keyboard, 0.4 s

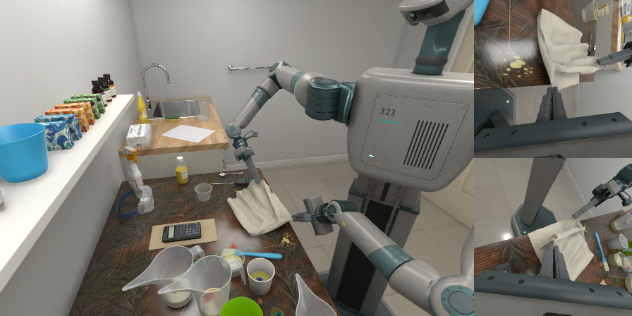R 95 614 949, 44 74 -51, -36 -38 -85, 3. L 235 668 759, -33 67 67, -29 -74 60, 3. Camera 1508, 0 46 89, 100 0 0

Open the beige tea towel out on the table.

R> d11 f3 w4 i3 e13 l8 z2 L> f4 w1 z2
